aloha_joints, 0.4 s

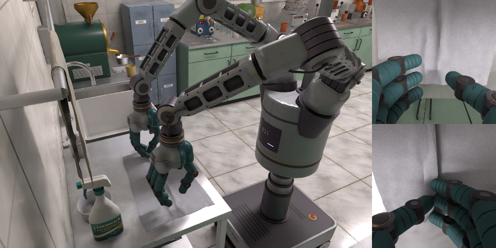R joints -11 56 -20 87 -7 39 4, 759 -204 895, -1 -1 -100, 100 1 -1, 0, tips 0 -15 231, 37 5 233, 0 11 236, -37 1 233. L joints 16 55 28 87 -54 57 38, 766 164 945, 0 0 -100, -100 -1 0, 44, tips 0 37 232, 37 -35 235, 0 -35 235, -37 -35 235. Torso joints 176. Camera 1034 856 1695, -36 -78 -52, -91 42 0
[0.279, 0.956, 0.485, 1.510, -0.943, 0.991, 0.670, 0.22, 0.000, 0.037, 0.232, 0.037, -0.035, 0.235, 0.000, -0.035, 0.235, -0.037, -0.035, 0.235, -0.185, 0.970, -0.343, 1.514, -0.118, 0.685, 0.066, 0.00, 0.000, -0.015, 0.231, 0.037, 0.005, 0.233, 0.000, 0.011, 0.236, -0.037, 0.001, 0.233, 0.176]

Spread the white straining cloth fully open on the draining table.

[0.278, 1.003, 0.451, 1.507, -0.969, 0.940, 0.674, 0.22, 0.000, 0.037, 0.232, 0.037, -0.035, 0.234, 0.000, -0.035, 0.234, -0.037, -0.035, 0.234, -0.185, 0.970, -0.343, 1.514, -0.118, 0.685, 0.066, 0.00, 0.000, -0.009, 0.228, 0.037, 0.006, 0.233, 0.000, 0.003, 0.233, -0.037, 0.001, 0.233, 0.176]
